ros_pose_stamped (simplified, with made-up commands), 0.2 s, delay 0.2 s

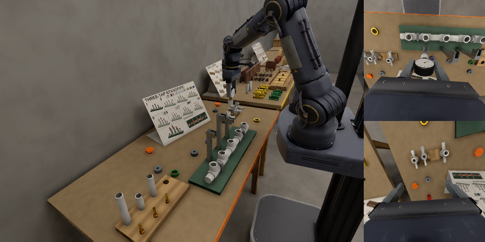R 522 -360 281, 0 0 -100, 23 97 0, 110. L 409 6 295, 0 0 -100, 16 99 0, 51. Base. Camera 173 936 628, 45 -77 -45, -88 -46 -9
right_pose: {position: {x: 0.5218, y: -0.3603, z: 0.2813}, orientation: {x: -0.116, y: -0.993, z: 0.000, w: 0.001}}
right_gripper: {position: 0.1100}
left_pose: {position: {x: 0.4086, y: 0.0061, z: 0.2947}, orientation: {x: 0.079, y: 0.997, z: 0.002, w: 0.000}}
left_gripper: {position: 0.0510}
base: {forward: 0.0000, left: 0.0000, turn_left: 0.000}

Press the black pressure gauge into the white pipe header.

right_pose: {position: {x: 0.5214, y: -0.3602, z: 0.2811}, orientation: {x: -0.116, y: -0.993, z: 0.000, w: 0.001}}
left_pose: {position: {x: 0.3642, y: -0.0596, z: 0.2330}, orientation: {x: 0.059, y: 0.998, z: -0.002, w: 0.001}}
left_gripper: {position: 0.0400}
